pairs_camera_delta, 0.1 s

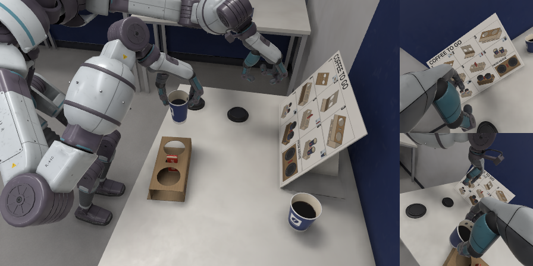R -65 -106 876, 0 73 69, 99 -8 8, 54, tips 21 18 153, 30 92 154, 6 92 154. L 211 -173 958, 0 72 69, -98 -14 15, 29, tips 24 -24 134, 24 -92 135, 9 -54 93. Camera 1521, 0 -72 -69

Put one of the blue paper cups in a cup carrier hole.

R: position x=-7 y=+30 z=-35 rotation rx=+0.2 ry=+4.6 rz=+4.8 grip=-15 thumb thumb_x=+1 thumb_y=+18 thumb_z=-2 index index_x=+0 index_y=-11 index_z=-2 middle middle_x=+0 middle_y=-6 middle_z=-1 | L: position x=+0 y=+0 z=-1 thumb thumb_x=+0 thumb_y=+0 thumb_z=+0 index index_x=+1 index_y=+1 index_z=+0 middle middle_x=+0 middle_y=+0 middle_z=+0
